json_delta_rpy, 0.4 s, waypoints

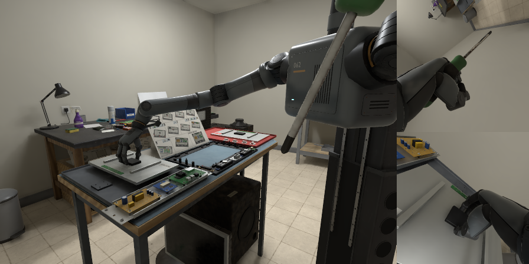R 707 -344 54, 0 0 -100, 76 65 0, 42, tips 16 18 124, 26 76 125, 6 76 125, -14 42 56. L 515 492 453, 88 45 -12, -44 89 13, 0, tips 23 -35 94, 25 -44 66, 6 -38 66, -13 -38 60. Base. Camera 579 581 370, -18 -96 -22, -98 18 -1

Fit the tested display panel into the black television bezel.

{"right": {"position": {"x": -8.7, "y": 14.3, "z": 32.8}, "rotation": {"roll": 0.0, "pitch": -0.1, "yaw": 0.0}, "grip": 0.28, "thumb": {"thumb_x": 4.2, "thumb_y": 36.4, "thumb_z": -11.1}, "index": {"index_x": -1.9, "index_y": -20.3, "index_z": -4.7}, "middle": {"middle_x": 0.0, "middle_y": -20.1, "middle_z": -6.5}, "ring": {"ring_x": 0.1, "ring_y": 0.0, "ring_z": -0.1}}, "left": {"position": {"x": -1.4, "y": 0.5, "z": 0.4}, "rotation": {"roll": -0.1, "pitch": 0.0, "yaw": 0.0}, "thumb": {"thumb_x": -0.3, "thumb_y": -0.6, "thumb_z": 0.1}, "index": {"index_x": -0.1, "index_y": -0.9, "index_z": -2.1}, "middle": {"middle_x": 0.0, "middle_y": 0.8, "middle_z": -6.0}, "ring": {"ring_x": -0.2, "ring_y": 0.1, "ring_z": 0.0}}}
